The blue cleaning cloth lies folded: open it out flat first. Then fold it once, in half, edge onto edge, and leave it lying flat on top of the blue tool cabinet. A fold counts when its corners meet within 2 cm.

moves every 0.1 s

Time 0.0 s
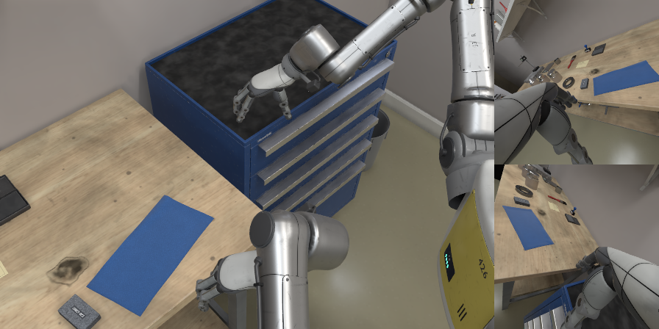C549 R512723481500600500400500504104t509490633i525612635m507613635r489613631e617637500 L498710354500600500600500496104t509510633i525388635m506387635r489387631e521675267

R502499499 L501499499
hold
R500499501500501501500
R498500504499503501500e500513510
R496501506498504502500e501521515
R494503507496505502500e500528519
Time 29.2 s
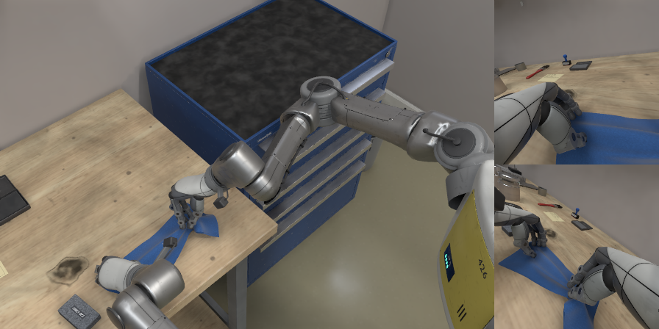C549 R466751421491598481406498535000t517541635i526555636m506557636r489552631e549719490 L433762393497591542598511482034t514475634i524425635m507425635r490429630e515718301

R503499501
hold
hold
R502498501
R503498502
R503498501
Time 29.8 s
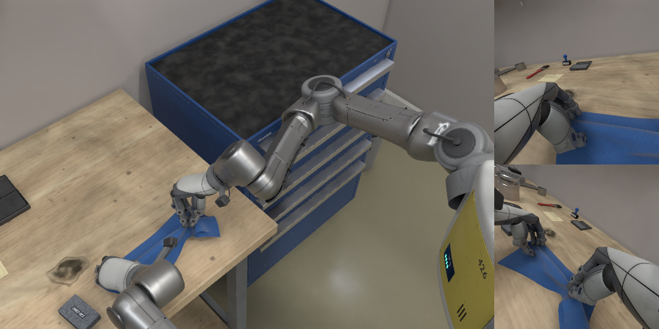C549 R466751421491598482406498535000t517542635i526553635m506556636r489552631e550719491 L433762393497591542598511482034t515474634i524425635m507425635r490429630e515718301

R502499500
hold
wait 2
Ri499502500r500504500
hold
hold
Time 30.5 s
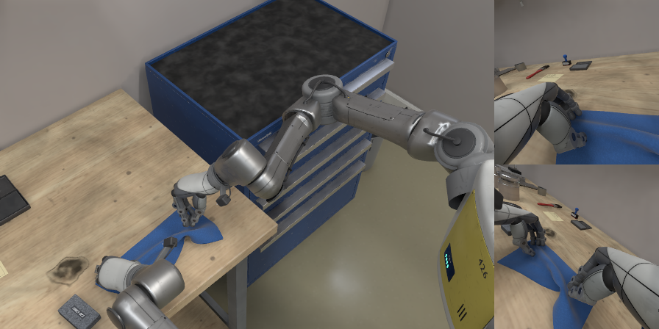C549 R467751422491598481406498535000t517543635i525553635m506554635r489554631e550718491 L433762393497591541598511482033t515474634i524425635m507425635r490429630e515718301

Ri500501500
hold
hold
hold
Rt501503499
Ri501502500
hold
hold
hold
Rt501503499
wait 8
Rt500503499
hold
hold
hold
hold
hold
Ri500503500
hold
Rt500502499i501505501
Rt499495501i502509502m501509502r500508502 L501506497
R501500500501502499500t496476502i504531504m501527503r500523503 L501505497
R502500501501503499500t494461500i504545501m500537501r500542500
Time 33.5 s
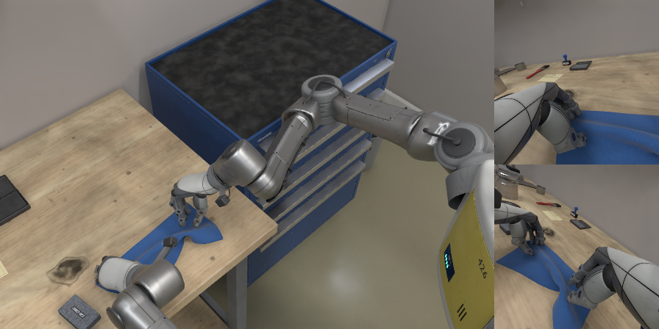C549 R467751422491598482407498536029t514527636i527571639m507573638r489572634e550718491 L433762393497591541598511482033t515474634i524425635m507425635r490429630e515718301

R502500501501504499500t495465498i501539498m500534498r500533499
R502500501502504499500i497521496r500518498 L502504497
R502500501503505499500i497509497m500510498r500508498
R502500502503505499500t500498499i498503499
R503500502502505499500
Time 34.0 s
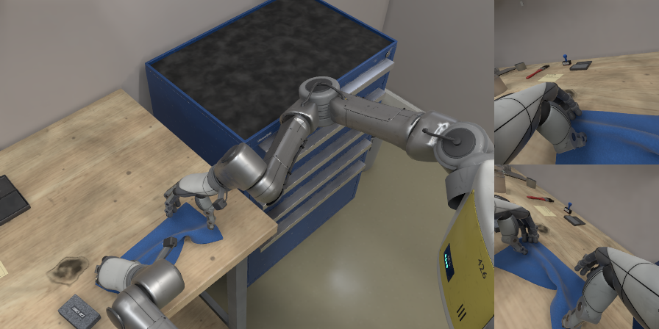C549 R468752423492599486410498544086t510500634i525602635m507601635r488602631e549718490 L433762393497591542598511482033t515474634i524425635m507425635r490429631e515718301

R503500502502506498500t500501500m500501500
R502500502503506498500
R502500502503506499500
R502501502502505499500
R502501502502505498500 L501505498
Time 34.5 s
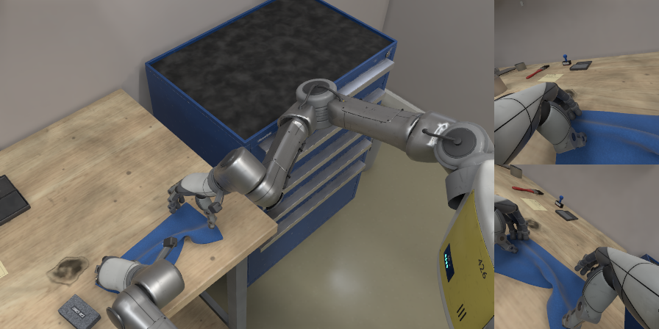C549 R469752425493599491415499553085t510500634i525602635m507602635r488602631e547719488 L433762393497591542598511482033t515474634i524425635m507425635r490429631e515718301

R502501502502505498500
R502501502503504499500e495496496
R502502501502504499500
R501501501502504499500
R501502500
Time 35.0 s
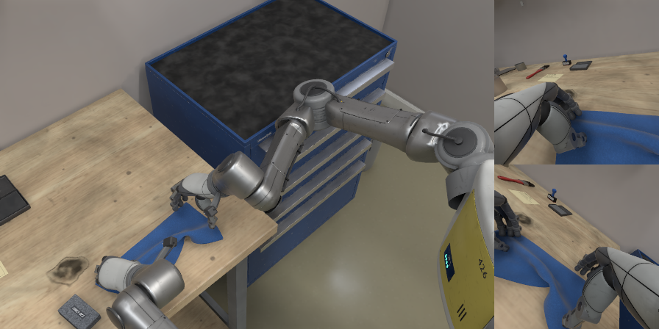C549 R469753427494600494419499559085t510501634i525602635m507602635r488602631e545718486 L433762393497591541598511482034t515474634i524425635m507425635r489429630e515718301

R501502500501501500500
R501503499500501500500
R501504499
R501505499
R501507499
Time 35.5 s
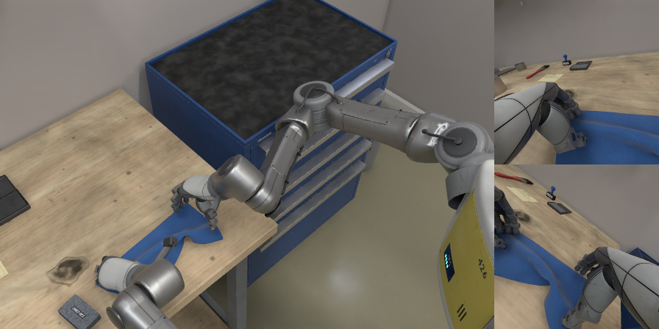C549 R470756427494600495420499560085t510501634i525602635m507602635r488602631e545719486 L433762393497591541598511482034t515474634i524425635m507425635r489429630e515718301

R500509499
R500510499
R501510499
R501508499
R500507499
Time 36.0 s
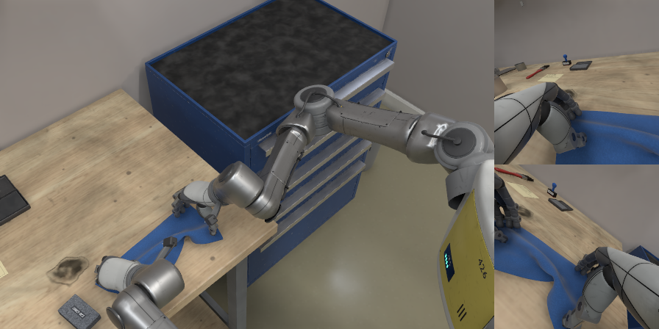C549 R470761427494600495420499560085t510501634i525602635m507602635r488602631e546722485 L433762393497591541598511482034t515474634i524425635m507425635r489429630e515718301

R500507499
R501506499
R501503499
hold
hold
R497501506501495500500t500499500
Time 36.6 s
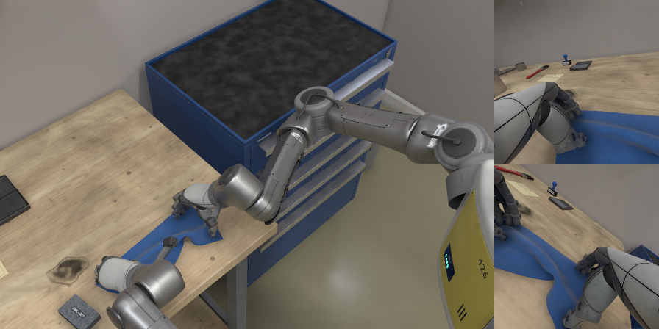C549 R470763427494600495420499560085t510501634i525602635m507602635r488602631e546723485 L433762393497591541598511482033t515474634i524425635m507425635r489429630e515718301

R494501512501491500500m499501501r500501500
R492501515500489500500t500499500
R492501515500488500500
R491501515500488500500m500502500
R490501514500488500500i500501500m500503500r500501500
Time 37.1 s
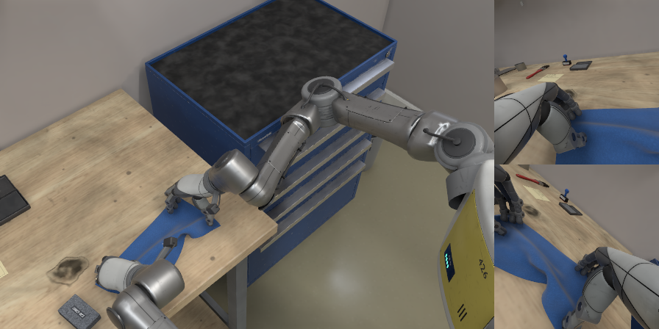C549 R465763434496600495410498544088t510498634i525602635m506602635r488603631e551720492 L433762393497591542598511482033t515474634i524425635m507425635r489429630e515718301

R490501514499489500500
R490501515499489500500m500503500e507491509
R489501514500488500500
R489501514500488500500i500501500m499503501r500501500
R488501514499489500500t500500501
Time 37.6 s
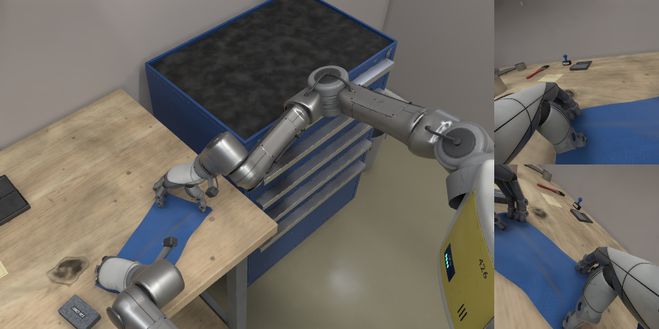C549 R459763441497600494403499523090t510498634i525604635m507605635r488604631e555715496 L433762393497591542598511482033t515474634i524425635m507425635r489429630e515718301

R489501513499490500500
R493501508500494500500
R498502504500498500500i500499500r500499500
Rt500505501i500496501m499498500r500495500
Rt500511501i500493501m499496500
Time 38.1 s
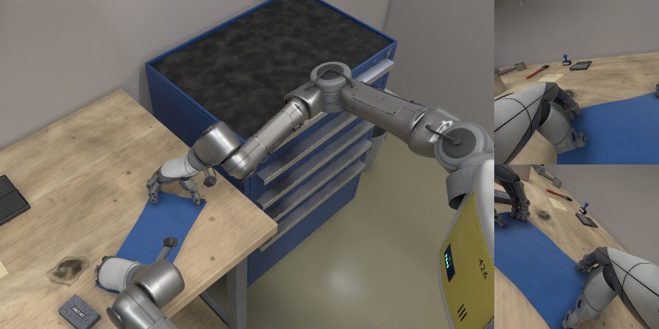C549 R456762444498600493401499513089t510499635i525603636m507605636r488603631e556713497 L433762393497591542598511482033t515474634i524425635m507425635r489429630e515718301

Rt500516501i500491501m499495500
Rt500514500
R500502500t500510500m499497500r500498500
Rt499504500r500496500
Rt499500499i500500499m500497500r500495500
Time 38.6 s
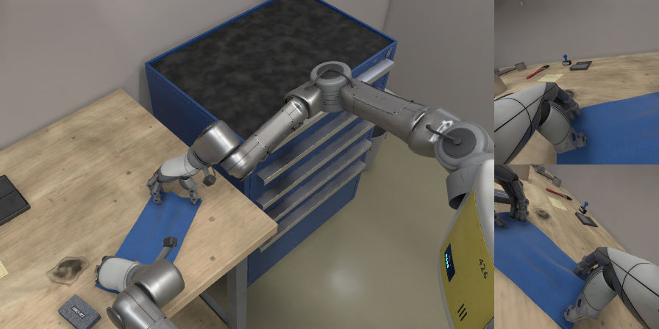C549 R456762445498600493401499513072t512509635i525594637m506601635r489598631e556713497 L433762393497591541598511482033t515474634i524425635m507425635r489429630e515718301

R500501499t499498499i500502499m500498500 L501504498
R501495499t499498499r500497500 L501498498
R501488499t500501500i500499500m500496500r500497500 L502492497
R501484499t500508500i500494500m500495500r500497500 L502487498
R502485498t500515500i500490500m500494500 L504484498500500500500t499503500i501496500m500496500r500490500
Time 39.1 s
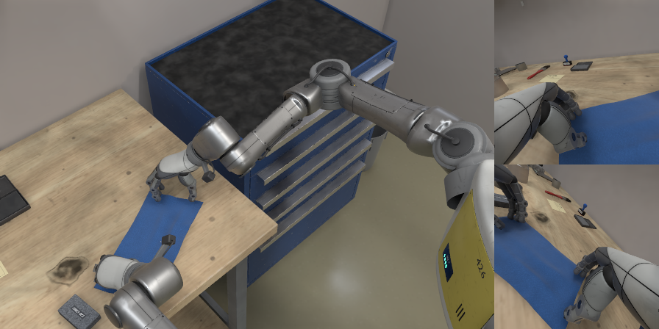C549 R456758445498600493401499513065t512512634i525591636m506595635r489592631e556711498 L432759393498591541598510482034t514475634i524425635m507425635r489429631e515717300

R504489497501501500500t500498500i500501500m500499500 L507486498497501500500t499504500i501495500m500495500
R506493496501503500500t499496500i500501500m500498500r500496500 L509489497494502500500r500492500e498493503
R507495495501504500500t500498500i500498500m500495500r500493500 L512492496491502500500i500498500
R508496494502504499500t501506500i500492500m500491500r500495500 L515493495489503500500
R508497493502504499500t502509500i500494500m500489500r500495500 L515494495489503500500
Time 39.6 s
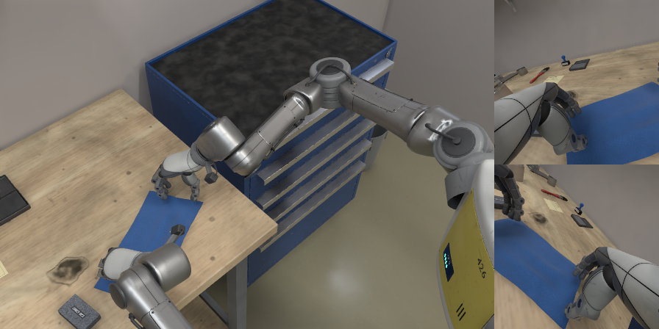C549 R459755443498600495402499519054t513516635i525585636m506587635r489585631e555710498 L438755391499596528597508477043t514478634i525420635m507420635r489419631e514711299

R508498494502504499500t501503500i500495500m500495500r500495500 L515496495489503500500
R506499496t501503500i500496500m500495500 L510498496
Rt500504499i500497499m500499499 L504498498497501499500
Rt501512498i500494499m500496499 L501500499499500499500
Rt500500499i500499500m501500500
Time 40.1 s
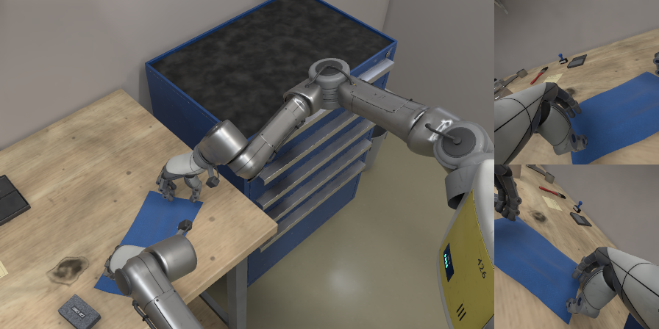C549 R461755442499600497402500522037t515526633i525578635m506580635r489581631e555710497 L441754390500598520597505475043t514479634i525420635m507420635r489419631e513708299

Rt500497500i500501500m500500501
hold
R504500497501501500500i500501500 L505501498497501500500
R507504494502504500500 L511504496492502501500
R509507492502505500500 L515507495488503501500
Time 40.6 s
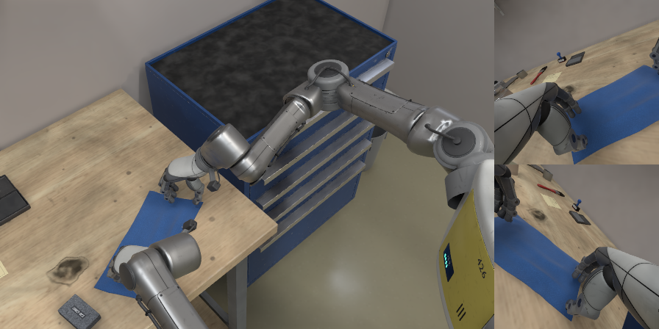C549 R462756441499600498403499524043t514521634i525580635m506581636r489581631e554711497 L443756389500599514596504473043t514479634i525420635m507420635r489419631e513707299

R509508491502505500500 L515509494487503501500
R507508492502504500500 L512510496490502501500
R504509495 L507510498
R502509498 L503509499498500500500
R501508499 L501508499
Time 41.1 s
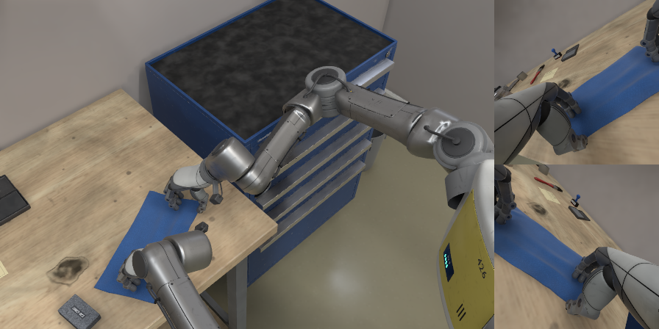C549 R464762439499600500405499530043t514521634i525580635m506581636r489581631e553715495 L447762387499600500595501470043t514479634i525420635m507420635r489419631e513706301

R501505499 L501505499
hold
hold
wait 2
L501500499
hold
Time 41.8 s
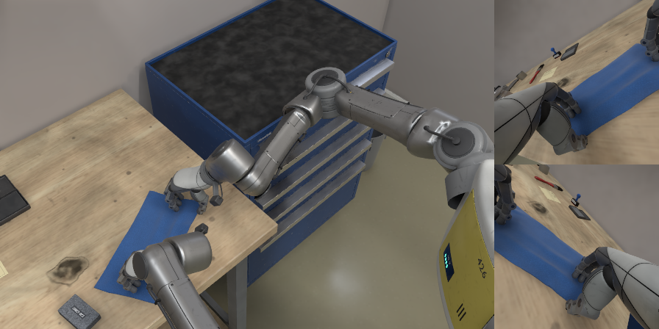C549 R464763439499600500405499530043t514521634i525580635m506580635r489581631e553716495 L447763387499600500595501470043t514479634i525420635m507420635r489419631e513706301

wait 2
Rt500502500i500498500m500498499r500498500 Lr500502500
R499499500t500504500r500494500 L500499499t500496500i500503500m500501500r500506500
Rt500500501i500499500m500499500r500499500 L499499500t500499500i500502500r500501500
R499499500t500502500i500497500m500496500r500497500 L498499500t501497500i500504500m500504500r500502500
R499499500t501504500i500496500r500497500 L499499500t501497500i500505500m500504500r500502500
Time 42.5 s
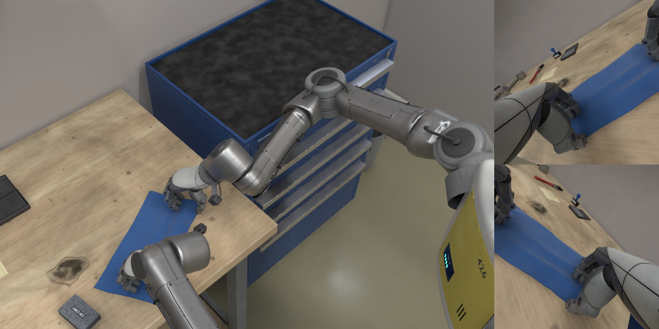C549 R464763439499600500405499530039t514523634i525577635m506578635r489578631e553716495 L446763387499600500595501470038t514476634i525423635m507422635r489422631e513706302

R498499500i500496500m500496500r500495500 L499499500i500505500m500504500r500505500
R498499499t501504500i500496500m500496500 L499499500t500497500i500504500m500504500
R499499499t499500500i500501500m500501500r500497500 L499499499t500497500m500504500
Rt500507499i500497500m500499500r500496500 L500499499t500497500r500501500
Rt501513497i499493498m500497499 Lt500496499i500504499m500501500r500504500
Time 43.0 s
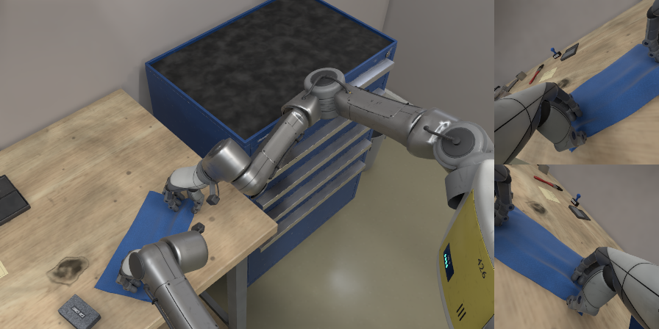C549 R463763439499600500404499530026t515531634i525572635m506574635r489570631e553716494 L445763388499600500595501470027t515471634i525428635m506428635r489428631e513706303

Rt501516496i499491498m500495499 Lt501489497i499508498m500502499r500506500
Rt501512496i499493498m500496499r500498500 Lt501485497i499510498m500504499
Rt499505499i500497500m500497500r500498500 Lt500489497r500503500
Rt498499501r500497500 L501499499t499496500i500503500r500503500
Rt498495502i501501501m500500501 Lt499502501m500502500r500504500
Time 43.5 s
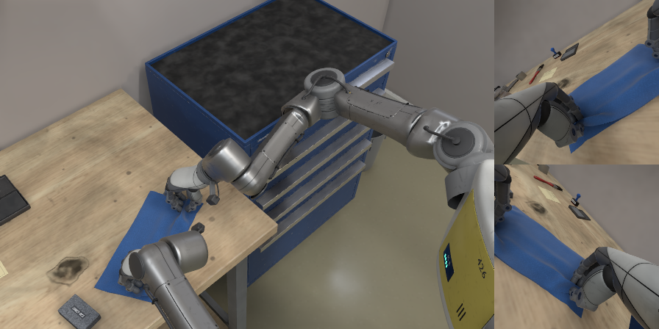C549 R463763439499600500405499530008t517542631i524564634m506568634r489567631e553716494 L445763388499600500595501470007t517458631i524438634m506432634r489435631e513706303

R502498500t498495502m500500501r500497500 Lt498505502i500498501m500501501
Rt499495502i500502501 Lr500503500
Rr500498500 Lt499504502
Rt499497501i500501501 Lt499503501
Rr500499500 Lr500501500
Rr500499500 Li501500501m500501500r500501500
Rm500499500 Lt500501500
R500499499t500503500i500498500m500498500r500499500 L500499499t500497500i500502500m500502500
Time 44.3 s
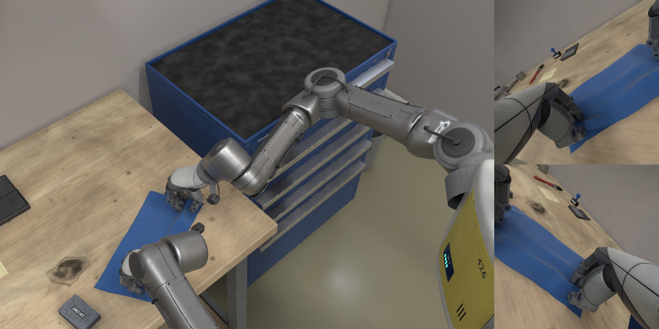C549 R463762440499600500405499530015t516535634i524566635m506568635r489563631e553715494 L445763388499600500595501470014t516465634i525437635m506434635r489439631e513706303

R498499500500500499500t500507498i500496499m500497499 L499499500500500498500t500492498i499504498m500503499r500501500
R497498500499500498500t501510497i500495498m500497499r500499500 L498499500t500499500i500502500m500502500r500503500
R497498500t500508498i500496499m500497500r500499500 L497499500t500499501i500502501m500504501r500505500
R498498500t500504499m500498500 L498498500r500505500
Rt499502500i500498500r500499500 Lt500498501i500503501m500504501r500505500
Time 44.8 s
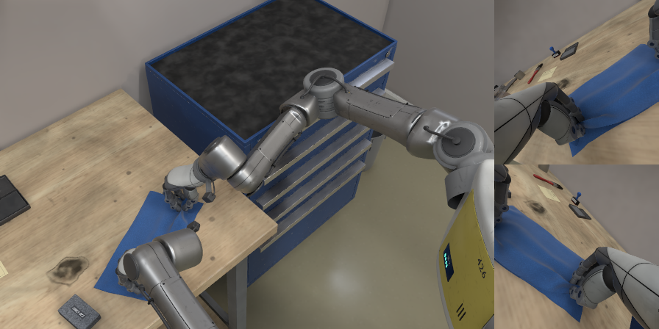C549 R461762440501600499404501530001t518545631i524561634m506564634r489562631e552715494 L444763388501600500595499470006t517462634i524441635m506439635r489444631e513706305

Rt499502499i499498499m500498499r500498500 Lt501496500i500504500m500505500r500505500
Rt499503499i499497499 Lt501495500i500506500m500506500
Rt499503499 Lt501495500i500506499m500506499
Rt499503499m500499500r500499500 Lt501494500m500506500
Rt499503499 Lt501493499
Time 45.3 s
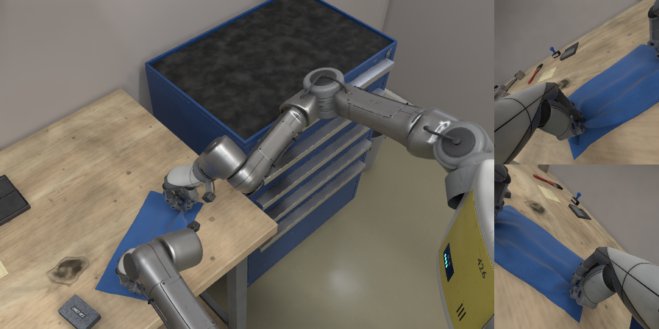C549 R461762440501600499404501530000t518545632i524560634m506562634r489559631e552715494 L444762388500600500595500470000t517459636i525445636m507445637r489449631e513706305

Rt499503499 Lt501493498i499505499m500503499
Rt499503499 Lt502487496i498508497m500505497
R501497499t499503499 L501498499t502483494i498510496m499506496
R500492499t499503499 L501493499t502483495m499506497
R499487500t499503499 L500487499t502483495
R499483500t499503499 L499483500t502484495
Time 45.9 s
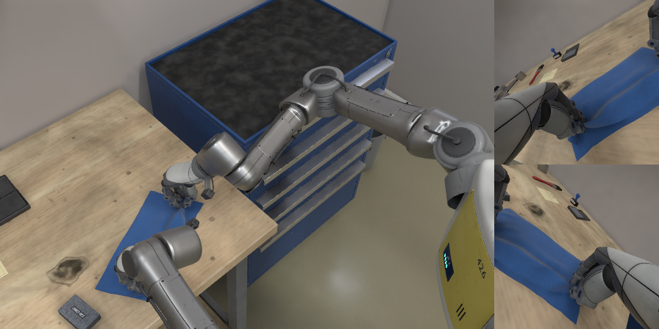C549 R460759440501600499405501530000t518545632i524560634m506562634r489559631e552714494 L443759388500600500595500470000t517458636i527447635m507445637r489449631e512705305

R497478500t499503499 L497478501t502484495
R494473501t499503499e492484497 L494473501t502484495
R492471502t499503499 L492471502t502484495
R493473502t499503499 L493474502t502484495
R495480501t499503499 L495480501t502484495
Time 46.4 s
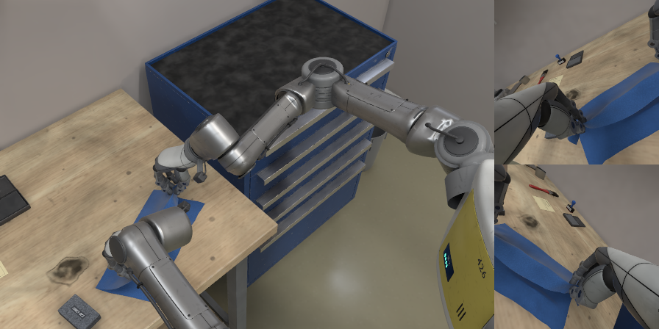C549 R457746441501600499404501530000t518545632i524560634m506562634r489559631e549706493 L440746390501600500595499470000t517458636i527447635m507445637r489449631e512697308

R498490500t499503499 Lt502484495
Rt499503499 Lt502484495
R501499499t499503499 Lt502484495
Rt499503499 Lt502484495
Rt499503499 Lt502484495
Rt499503499 Lt502484495
Rt499503499 Lt502484495
Rt499503499 Lt502484495
Rt499503499 Lt502484495
Rt499503499 Lt502484495
Rt499503499 Lt502484495
Rt499503499 Lt502484495
Rt499503499 Lt502484495
Rt499503499 Lt502484495
Rt499503499 Lt502484495
Rt499503499 Lt502484495
Rt499503499 Lt502484495
Rt499503499 Lt502484495
Rt499503499 Lt502484495
Rt499503499 Lt502484495
Rt499503499 Lt502484495
Rt499503499 Lt502484495
Rt499503499 Lt502484495
Rt499503499 Lt502484495
Rt499503499 Lt502484495
Rt499503499 Lt502484495
Rt499503499 Lt502484495
Rt499503499 Lt502484495
Rt499503499 Lt502484495
Rt499503499 Lt502484495
Rt499503499 Lt502484495
Rt499503499 Lt502484495
Rt499503499 Lt502484495
Rt499503499 Lt502484495
Rt499503499 Lt502484495
Rt499503499 Lt502484495
Rt499503499 Lt502484495
Rt499503499 Lt502484495
Rt499503499 Lt502484495
Rt499503499 Lt502484495
Rt499503499 Lt502484495
Rt499503499 Lt502484495
Rt499503499 Lt502484495
Rt499503499 Lt502484495
Rt499503499 Lt502484495
Rt499503499 Lt502484495
Rt499503499 Lt502484495
Rt499503499 Lt502484495
Rt499503499 Lt502484495
Rt499503499 Lt502484495
Rt499503499 Lt502484495
Rt499503499 Lt502484495
Rt499503499m500499500 Lt502484495
Rt499503499 Lt502484495
Rt499503499r500499500 Lt502484495
Rt499503499 Lt502484495
Rt499503499 Lt502484495
Rt499503499 Lt502484495
Rt499503499i500496499 Lt502484495
Rt499503499 Lt502484495
Rt500503499 Lt502484495
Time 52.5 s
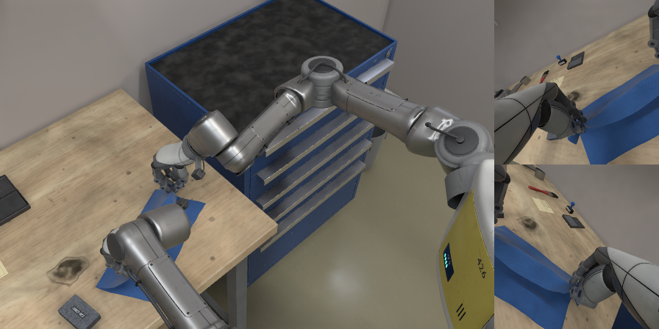C549 R456745442501600499404501530000t518545632i525560634m506561634r489558631e549705493 L439745390501600500595500470000t517458636i527447635m507445637r489449631e512696309

Rt500504499 Lt502484495
Rt500504499 Lt502484495
Rt500504499 Lt502484495
Rt500504499m500499500r500499500 Lt502484495
Rt500504499 Lt502484495
Rt500504499 Lt502484495
Rt500504499i499495499 Lt502484495
Rt500504499m500499500 Lt502484495
Rt500505498r500499500 Lt502484495
Rt500506498m500498500 Lt502484495
Rt500506498i500495498 Lt502484495
Rt500506498r500499500 Lt502484495
Rt500506498i499494498 Lt502484495
Rt500506498 Lt502484495
Rt500506498 Lt502484495
Rt500506498 Lt502484495
Rt500506498 Lt502484495
Rt500506498 Lt502484495
Rt500506498 Lt502484495
Rt500506498 Lt502484495
Rt500506498 Lt502484495
Rt500506498 Lt502484495
Rt500506498 Lt502484495
Rt500506498 Lt502484495
Rt500506498 Lt502484495
Rt500506498 Lt502484495
Rt500506498 Lt502484495
Rt500506498 Lt502484495
Rt500506498 Lt502484495
Rt500506498 Lt502484495
Rt500506498 Lt502484495
Rt500506498 Lt502484495
Rt500506498 Lt502484495
R499494499t500506498 L499494499t502484495
R493484502501500501500t500506498 L494484500501500501500t502484495
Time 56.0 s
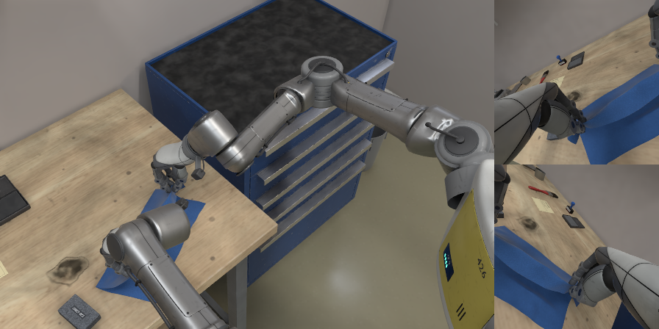C549 R456744442501600499404501530000t518545633i525559635m506559634r489555631e548705493 L439745390501600500595499470000t517458636i527447635m507445637r489449631e512696309

R487474504501499502500t500506498 L490474502503500502500t502484495
R483466505501498503500t500506498 L486466502504500503500t502484495
R480461506501498503500t500506498 L484461502505501504500t502484495
R477459506501497504500t500506498 L484460502505500505500t502484495e501489511
R475459504501496505500t500506498e487483488 L485460501505499506500t502484495
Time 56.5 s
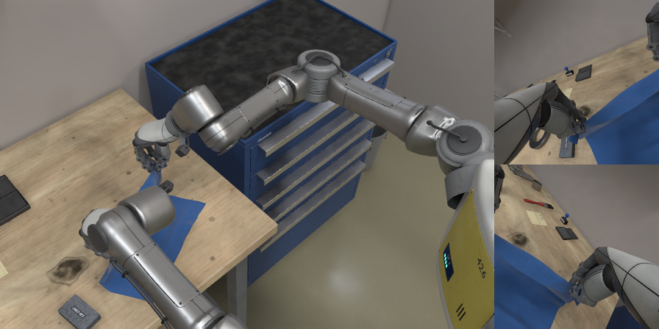C549 R447729445497600501404497527000t518545633i525559635m506559634r489555631e544698490 L431729392496600506595506470000t517458636i527447635m507445637r489449631e512688312

R474460502502496506500t500506498e486483486 L487461500505498506500t502484495
R472459501502495507500t500506498e485483485 L488459498506496507500t502484495
R470459501502493509500t500506498e487485485 L490460497506493507500t502484495
R467459501502492510500t500506498 L490460497507491508500t502484495
R465462501502492511500t500506498 L490463497507491509500t502484495
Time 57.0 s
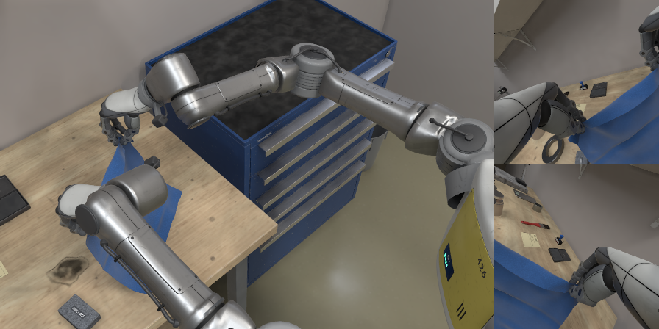C549 R429706447484599503403484515000t518545633i525559635m506559634r489555631e537688482 L423706392482597516596521481000t517458636i527447635m507445637r489449631e512679313

R463468501501492512500t500506498 L489468498507493510500t502484495
R461475502501494512500t500506498 L486476499506496510500t502484495
R458481502501496513500t500506498 L483481500506498511500t502484495
R453485501501497515500t500506498 L479485502506500513500t502484495
R453487501501498516500t500506498 L477488503506501514500t502484495
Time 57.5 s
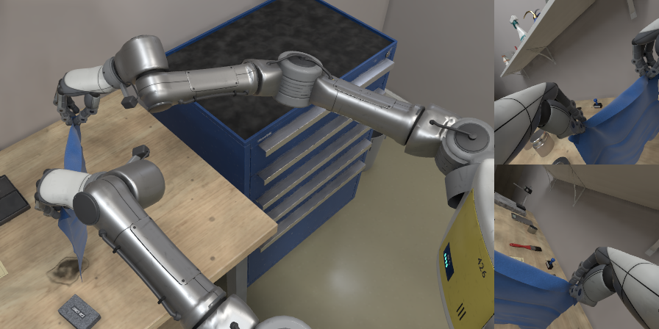C549 R405693448464593501407464505000t518546633i525559635m506559634r489555631e529685469 L413694393463589525591541491000t517458636i527447635m507445637r489449631e513675313

R459490502502498514500t500506498 L480491504505501512500t502484495
R472495502502498511500t500506498r500499500 L488496505504500509500t502484495
R492502503501499506500t500507498 L501502505502499505500t502484495
R510511504500499500500t500507498 L513510506500497501500t502484495
R523519506500498497500t500507498m500498500e511512524 L523517507498496498500t502484495e500510497
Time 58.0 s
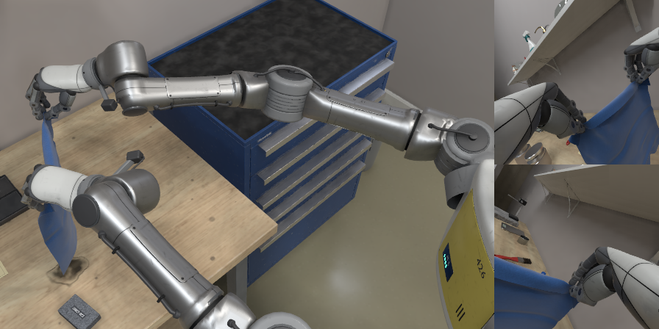C549 R394693450452588501412452501000t518546633i525560635m506559634r489555631e525686462 L408694396452583529585552494000t517458636i527447635m507445637r489449631e513677315

R528523506500498494500t500507498i499493498 L528521507497495495500t502484495
R528524507500498492500t500507497 L529523506496493492500t502484495
R527524505500497491500t500507497m500498499r500499500 L528523506495493490500t502484495
R528525505500497490500t500508497i499493498 L528524507495493489500t502484495
R528526506500497490500t500508497m500498499 L528525507496493489500t502484495
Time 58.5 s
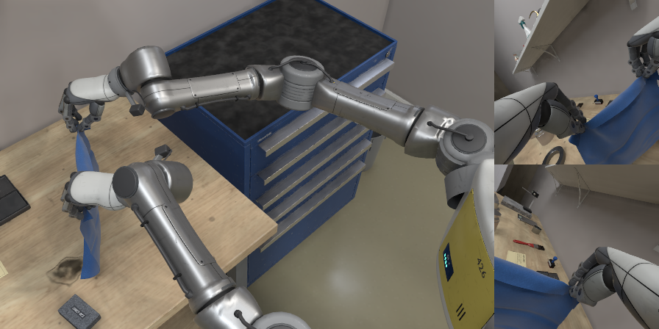C549 R408706453464593500407464497000t518545633i525559635m506558635r489554631e533692477 L422706400461590518592540501000t517458636i527447635m507445637r489449631e513679316

R529527507500497490500t500508497 L529527508496494489500t502484495
R530529507500497490500t500508497 L530528507496495490500t502484495
R530529506500497490500t500508497 L530529507497495490500t502484495
R529529506501497490500t500508497e513503514 L530529507497495490500t502484495
R529529506501497491500t500508497e511505513 L529529507497495491500t502484495
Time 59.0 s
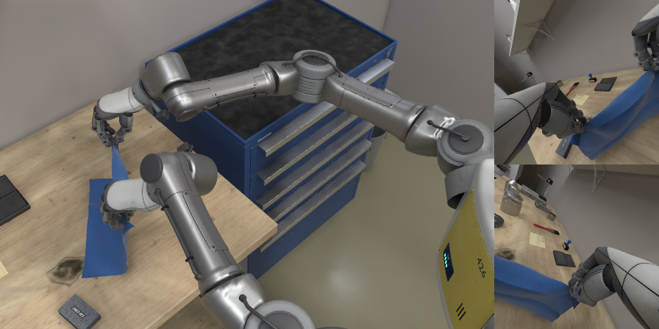C549 R423721458480598499402480492000t518545633i525558636m506558635r489554631e542695487 L437722404476596510597524509000t517458636i527447635m507445637r489449631e513683321

R529529506500497491500t500508497e511507512 L528528507498496492500t502484495
R528528506499497492500t500508497e513508512 L528527507499496492500t502484495
R527527506500497494500t500508497e513509512 L527526506499496493500t502484495
R527525506500497495500t500508497e516507513 L528525506499496494500t502484495
R528526507499497495500t500508497 L528526506499497494500t502484495
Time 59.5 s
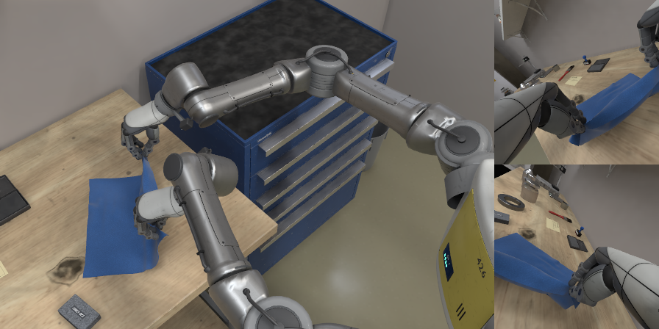C549 R438737462491600499401491487000t518545633i525558636m506558635r489554631e551699496 L452737408487599506598512516000t517458636i527447635m507445637r489449631e513689325

R528526506499497495500t500508497 L527525506500497494500t502484495
R527525506499497495500t500508497 L526525506500497494500t502484495e503519511
R525522506499498496500t500508497 L524522505499497495500t502484495
R522519504499498497500t500508497 L522519504499498496500t502484495
R518516503499498497500t500508497 L518515503500498497500t502484495
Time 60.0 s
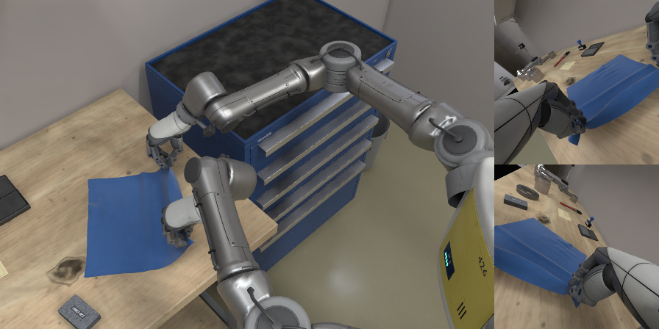C549 R451750465498600497402498482000t518545633i525558636m506558635r489554631e561701503 L465750411496600505598503521000t517458636i527447635m507445637r489449631e514697328

R512510502t500508497 L513510502500499497500t502484495
R507504501t500508497 L507505500t502484495
R503500499500500499500t500508497 Lt502484495
Rt500508497 Lt502484495
Rt500508497 Lt502484495
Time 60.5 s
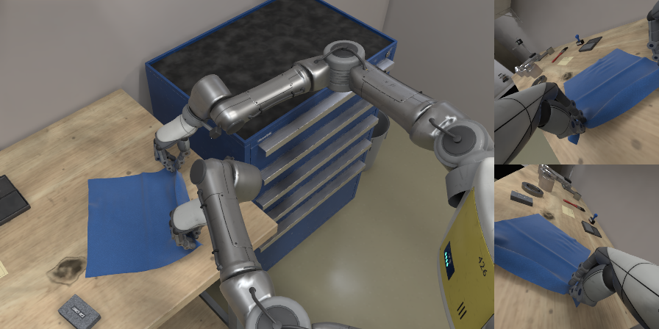C549 R455753466501600496402500481000t518545633i525558636m506558634r489554631e563702504 L469753412499600505598500522000t517458636i527447635m507445637r489449631e515698329

Rt500508497 Lt502484495
Rt500508497 Lt502484495
Rt500508497 L501499499t502484495
Rt500508497 Lt502484495
Rt500508497 Lt502484495
Rt500508497 Lt502484495
Rt500508497 Lt502484495
Rt500508497 Lt502484495
Rt500508497 Lt502484495
Rt500508497 Lt502484495
Rt500508497 Lt502484495
Rt500508497 Lt502484495
Rt500508497 Lt502484495
Rt500508497 Lt502484495
Rt500508497 Lt502484495
Rt500508497 Lt502484495
Rt500508497 Lt502484495
R502499499t500508497 L502500499t502484495
R508504501t500508497 L506504499500501500500t502484495
R515509502500501501500t500508497 L511509499499503501500t502484495
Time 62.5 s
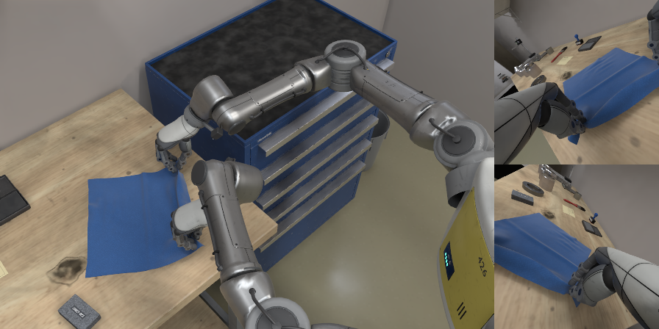C549 R456754466501600496402500481000t518545633i525558636m506558634r489554631e564702505 L469754412499600505598500521000t517458636i527447635m507445637r489449631e515699329

R518512503t500508497 L513512499499503501500t502484495
R516512502500501501500t500508497 L512513500499503500500t502484495
R510512501t500508497 L508513499t502484495
R505511500t500508497 L504511499t502484495
R502509499t500508497 L502508499t502484495
